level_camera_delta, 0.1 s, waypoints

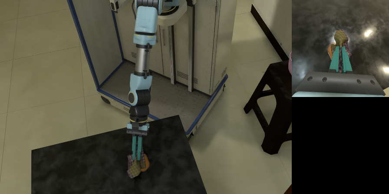R -154 1158 637, -13 77 -63, -98 -1 19, 7. Camera 1950, -8 77 63, 99 10 0

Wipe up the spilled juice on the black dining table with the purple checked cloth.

R510515501500500500499
